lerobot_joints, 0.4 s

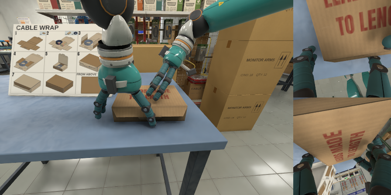R joints 78 72 -81 92 -52 53 47, 493 -199 921, 3 60 -80, -89 39 25, 126, tips 0 -75 144, 12 71 146, -12 70 146. L joints 114 18 -108 87 -82 53 -38, 438 -90 885, 17 -6 -98, -61 -79 -6, 126, tips 0 75 146, 12 -74 147, -12 -74 147. Torso joints 482. Base. Head -25 27. Camera 191 -39 1066, 81 -38 -46, -42 -91 0
{"right_j1.pos": 78.2, "right_j2.pos": 71.8, "right_j3.pos": -81.0, "right_j4.pos": 91.5, "right_j5.pos": -52.0, "right_j6.pos": 52.8, "right_j7.pos": 47.2, "right_grip.pos": 100, "right_thumb_x.pos": 0.0, "right_thumb_y.pos": -75.0, "right_thumb_z.pos": 144.1, "right_index_x.pos": 11.5, "right_index_y.pos": 70.6, "right_index_z.pos": 146.2, "right_middle_x.pos": -11.5, "right_middle_y.pos": 70.1, "right_middle_z.pos": 146.2, "left_j1.pos": 114.2, "left_j2.pos": 17.8, "left_j3.pos": -107.7, "left_j4.pos": 87.3, "left_j5.pos": -81.8, "left_j6.pos": 52.9, "left_j7.pos": -37.8, "left_grip.pos": 100, "left_thumb_x.pos": 0.0, "left_thumb_y.pos": 74.6, "left_thumb_z.pos": 145.8, "left_index_x.pos": 11.5, "left_index_y.pos": -74.3, "left_index_z.pos": 146.7, "left_middle_x.pos": -11.5, "left_middle_y.pos": -74.0, "left_middle_z.pos": 146.8, "t1.pos": 481.8, "forward.pos": 0.0, "left.pos": 0.0, "turn_left.pos": 0.0, "pan.pos": -24.9, "tilt.pos": 27.1}

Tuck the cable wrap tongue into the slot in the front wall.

{"right_j1.pos": 78.2, "right_j2.pos": 71.8, "right_j3.pos": -81.1, "right_j4.pos": 91.9, "right_j5.pos": -52.0, "right_j6.pos": 52.7, "right_j7.pos": 47.5, "right_grip.pos": 90, "right_thumb_x.pos": 0.0, "right_thumb_y.pos": -63.4, "right_thumb_z.pos": 148.1, "right_index_x.pos": 11.5, "right_index_y.pos": 70.4, "right_index_z.pos": 146.2, "right_middle_x.pos": -11.5, "right_middle_y.pos": 70.2, "right_middle_z.pos": 146.1, "left_j1.pos": 114.7, "left_j2.pos": 17.8, "left_j3.pos": -107.3, "left_j4.pos": 86.2, "left_j5.pos": -81.1, "left_j6.pos": 53.9, "left_j7.pos": -37.9, "left_grip.pos": 100, "left_thumb_x.pos": 0.0, "left_thumb_y.pos": 70.8, "left_thumb_z.pos": 147.3, "left_index_x.pos": 11.5, "left_index_y.pos": -74.2, "left_index_z.pos": 146.7, "left_middle_x.pos": -11.5, "left_middle_y.pos": -74.7, "left_middle_z.pos": 147.1, "t1.pos": 481.9, "forward.pos": 0.0, "left.pos": 0.0, "turn_left.pos": 0.0, "pan.pos": -25.0, "tilt.pos": 27.1}
